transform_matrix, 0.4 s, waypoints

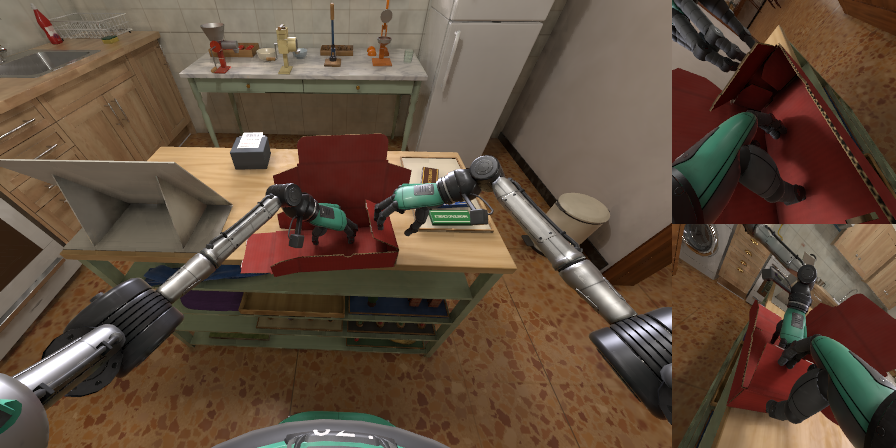R 517 -122 933, 3 24 -97, 15 96 24, 54, tips 15 11 125, 24 78 126, 7 82 126, -10 40 66, -21 39 60. L 551 28 837, 18 1 -98, -17 99 -2, 80, tips 15 1 124, 24 -94 125, 7 -94 125, -10 -41 66, -22 -39 60. Base. Head 2 45. Camera 96 2 1394, 68 3 -73, 4 -100 0
right matrix: -0.988 0.148 0.035 0.517 0.152 0.959 0.240 -0.122 0.002 0.242 -0.970 0.933; gripper: 0.054; thumb: 0.015 0.011 0.125; index: 0.024 0.078 0.126; middle: 0.007 0.082 0.126; ring: -0.010 0.040 0.066; little: -0.021 0.039 0.060
left matrix: -0.968 -0.168 0.184 0.551 -0.168 0.986 0.013 0.028 -0.184 -0.018 -0.983 0.837; gripper: 0.080; thumb: 0.015 0.001 0.124; index: 0.024 -0.094 0.125; middle: 0.007 -0.094 0.125; ring: -0.010 -0.041 0.066; little: -0.022 -0.039 0.060
base: 0.000 0.000 0.000
head: 0.038 0.784

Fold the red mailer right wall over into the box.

right matrix: -0.996 0.088 0.009 0.522 0.088 0.982 0.169 -0.103 0.006 0.169 -0.986 0.896; gripper: 0.057; index: 0.024 0.085 0.125
left matrix: -0.973 -0.157 0.169 0.547 -0.155 0.988 0.023 0.032 -0.170 -0.004 -0.985 0.820; gripper: 0.065; thumb: 0.017 -0.004 0.125; index: 0.028 -0.088 0.126; little: -0.021 -0.039 0.059
head: 0.035 0.784
